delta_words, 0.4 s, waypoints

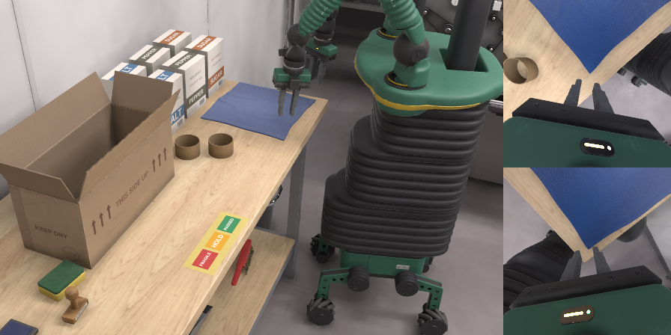R 254 935 1945, -7 100 5, -67 -8 74, 28. L 132 919 1665, -9 100 1, 98 8 16, 27. Base. Camera 1038, 1 57 82, 100 -2 0

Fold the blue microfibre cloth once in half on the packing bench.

R right 2 down 6 away 1 ccw 4 L right 2 down 8 away 6 cw 6 B500500500
